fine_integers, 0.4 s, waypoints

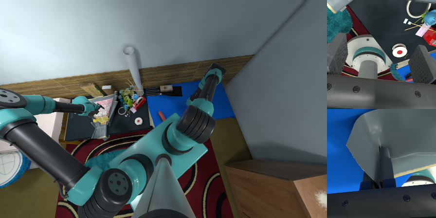R 120 -503 17, -5 -1 -100, -100 -1 5, 2. L 593 216 299, 1 0 -100, 35 -94 0, 94. Camera 14 -34 1165, 29 -22 -93, -61 -79 0
11992,-50255,1662,22053,-21777,-451,165,59318,21564,29934,30890,5519,114,9400

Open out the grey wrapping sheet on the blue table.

12390,-50462,1601,18670,-25062,-111,36,59280,21584,29925,30936,5374,109,9400
